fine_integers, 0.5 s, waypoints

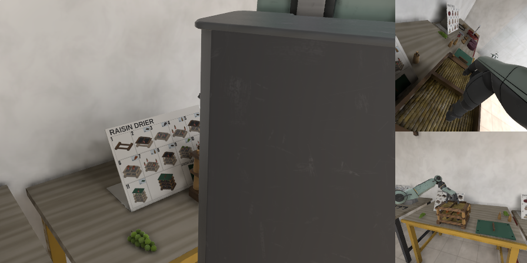R 681 397 221, 3 -1 -100, 93 -36 3, 80, tips 20 -11 148, 20 123 149, 8 53 90, -13 48 79. Base. Camera -414 -35 782, 80 44 -41, 49 -87 1
68057,39695,22093,25740,17616,238,7992,1957,-1123,14801,1968,12308,14906,818,5250,8966,-1324,4825,7935,0,0,0

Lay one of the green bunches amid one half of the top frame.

59047,43039,24838,25323,18098,-337,5025,1955,972,14828,1967,10219,14879,822,5248,8947,-1327,4824,7946,-9,0,4
